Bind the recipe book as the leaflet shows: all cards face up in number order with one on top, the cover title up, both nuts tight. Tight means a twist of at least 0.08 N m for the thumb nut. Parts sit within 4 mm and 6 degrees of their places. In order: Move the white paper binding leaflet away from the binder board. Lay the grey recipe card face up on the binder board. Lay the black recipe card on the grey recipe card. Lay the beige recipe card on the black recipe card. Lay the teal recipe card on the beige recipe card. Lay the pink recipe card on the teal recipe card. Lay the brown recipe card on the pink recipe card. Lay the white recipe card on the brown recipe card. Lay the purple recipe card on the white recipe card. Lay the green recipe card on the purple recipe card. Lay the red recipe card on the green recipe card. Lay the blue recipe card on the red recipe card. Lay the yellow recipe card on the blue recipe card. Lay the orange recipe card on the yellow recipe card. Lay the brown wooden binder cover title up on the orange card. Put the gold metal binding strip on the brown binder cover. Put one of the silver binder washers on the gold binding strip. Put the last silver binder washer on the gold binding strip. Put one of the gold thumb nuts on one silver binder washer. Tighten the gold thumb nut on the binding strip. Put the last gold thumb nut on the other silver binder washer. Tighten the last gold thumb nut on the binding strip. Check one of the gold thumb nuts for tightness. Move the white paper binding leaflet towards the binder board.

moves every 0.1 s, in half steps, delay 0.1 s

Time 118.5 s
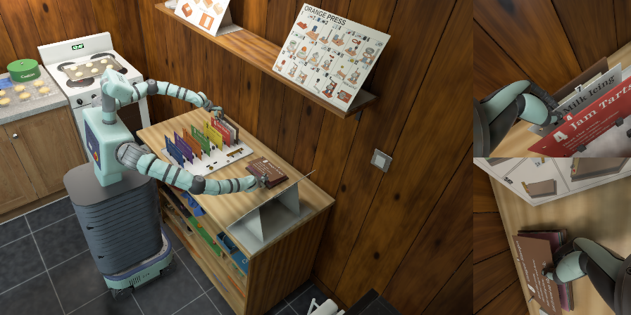C540 R552831604535497594525597494000t514532604i517545604m504541603e465786537 L485813708521597488423509437002t513468604i517454605m504453605e385755702

Lt500496500
Rt499501499m500506502 Lt501492497i500506497m500502498
Rt499502499i500499500m500507503 Lt502484493i499510495m500504497
R496502498i500498500m500508503 Lt503477488i499514492m500506495
R490500484t499503499m500509503 L498492499t503478490i499514493
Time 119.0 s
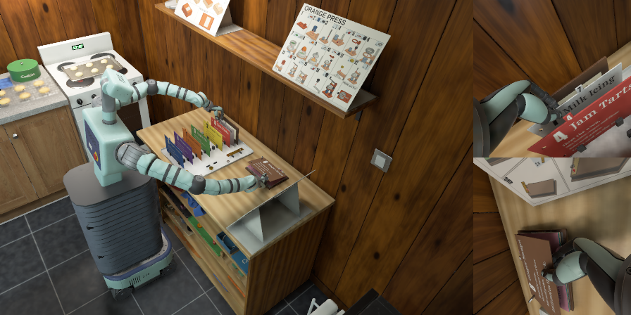C540 R552831604535497594525597493000t514531603i517547604m504540602e465786537 L485813708521597487423509437000t513466604i517457605m504456605e385755702

R486500470m500510503 L498482499i499515493m500507496
R486496470m500508502 L496462498
R488488476t500500499i500500499m500507501e491508482 L495444497m501507497
R487472478t499496500i500505500m500506500e493498478 L494420499
R485456477t499493501i500507501m500504500e496480469 L495402502
